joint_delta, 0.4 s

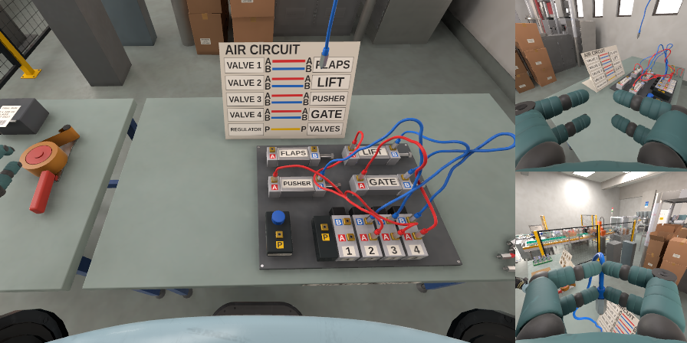R joints 104 42 -33 78 101 -70 85, 518 -174 1619, 60 80 -6, 80 -60 1, 0, tips 19 -7 109, 19 8 109, -19 10 107, -19 -10 108. L joints 2 135 -61 114 51 73 124, 374 399 1165, 67 -71 -21, -73 -68 1, 26, tips 19 21 109, 19 -21 109, -19 -21 109, -19 21 109. Torso joints 791. Base. Head 0 57. Camera 123 -1 1478, 54 0 -84, 0 -100 0

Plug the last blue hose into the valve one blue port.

R500500500501500500501500t500509492i500486489m500488491r500512491 L500500499500500500500501t500501500i500499500m500500500r500500500 B496512500 E499500
